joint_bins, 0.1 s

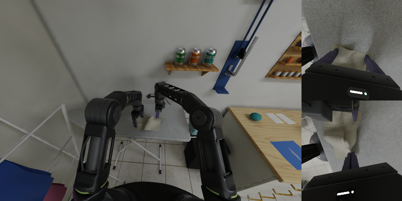R joints -14 53 13 62 -25 78 -58, 587 -5 948, -8 5 -100, 100 -1 -8, 2. L joints -27 44 -27 85 -2 57 -102, 574 144 893, -1 0 -100, 94 -34 -1, 99. Torso joints 542. Camera 58 6 1560, 76 6 -65, 8 -100 0

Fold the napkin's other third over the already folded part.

127 132 128 123 128 129 128 0 129 127 126 129 129 128 133 229 128
